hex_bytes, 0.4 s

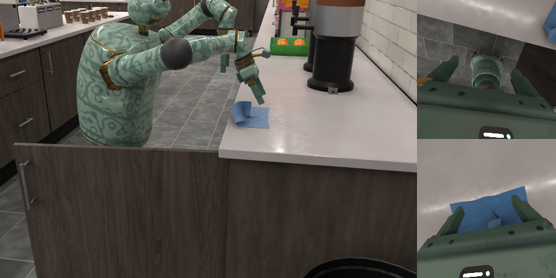R 192 415 1419, 46 88 -7, -16 1 -99, 100. L 72 372 1701, 0 100 0, -16 0 -99, 110. Camera 1366, 0 38 93, 100 -1 0

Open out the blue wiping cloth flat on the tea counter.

A4C80489180080080017F800801800800800800000
